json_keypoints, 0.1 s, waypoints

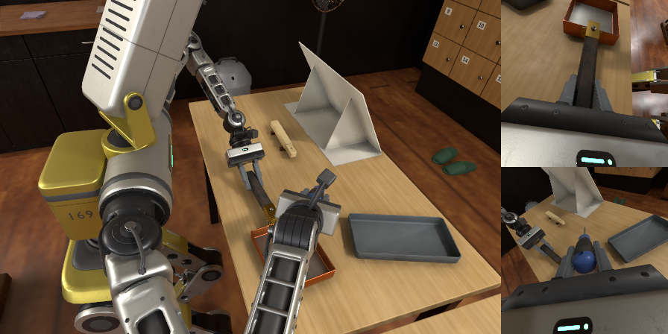R 405 -107 219, 48 75 -46, 84 -54 -1, 33. L 320 133 35, 16 -80 -57, -98 -20 0, 29. Base. Camera 177 -550 732, 14 73 -67, 98 -18 1
{"right": {"points": [347.1, -196.1, 273.9, 382.7, -92.3, 218.7, 427.0, -121.0, 218.4]}, "left": {"points": [301.0, 229.4, 103.6, 296.3, 128.0, 35.0, 344.6, 137.7, 35.1]}, "base": [0.0, 0.0, 0.000]}

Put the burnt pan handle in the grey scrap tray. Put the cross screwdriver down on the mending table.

{"right": {"points": [345.1, -201.9, 249.9, 393.9, -106.9, 194.2, 411.5, -118.3, 194.2]}, "left": {"points": [302.4, 229.2, 103.7, 310.6, 130.7, 34.9, 330.2, 134.3, 34.9]}, "base": [0.5, -0.3, -0.001]}
